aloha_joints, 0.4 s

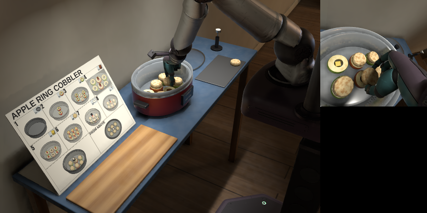R joints -43 54 -42 115 22 0 41, 521 -11 113, 0 0 -100, 75 -67 0, 30, tips 14 15 124, 16 74 125, 6 45 63, -10 43 56, -22 41 51. Torso joints 779. Base. Camera -172 1027 890, 47 -66 -59, -82 -57 -2
[-0.750, 0.942, -0.726, 2.006, 0.379, 0.007, 0.714, 0.31, 0.014, 0.015, 0.124, 0.016, 0.074, 0.125, 0.006, 0.045, 0.063, -0.010, 0.043, 0.056, -0.022, 0.041, 0.051, 0.779, 0.000, 0.000, 0.000]

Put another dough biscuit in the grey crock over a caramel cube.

[-0.736, 0.962, -0.707, 2.001, 0.385, -0.014, 0.719, 0.15, 0.015, 0.024, 0.123, 0.016, 0.065, 0.124, 0.006, 0.045, 0.063, -0.010, 0.043, 0.056, -0.021, 0.040, 0.052, 0.779, 0.000, 0.000, 0.000]
